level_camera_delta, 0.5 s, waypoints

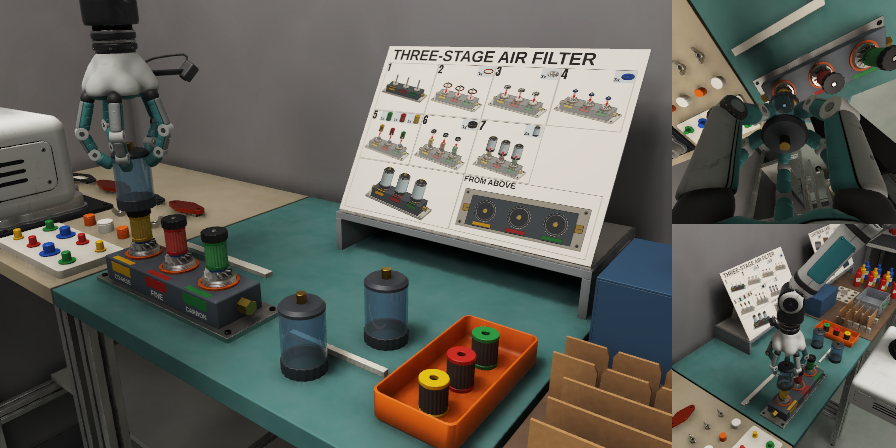R -308 190 855, 0 100 0, -49 0 -87, 48, tips 0 -31 146, 31 -10 146, 19 26 146, -19 26 146, -30 -10 146. Base. Camera 391, -1 33 94, 100 3 0

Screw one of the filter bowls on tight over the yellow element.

R500548500500500500485t500516493i479505490m487481490r513482491l521507491 B500500500
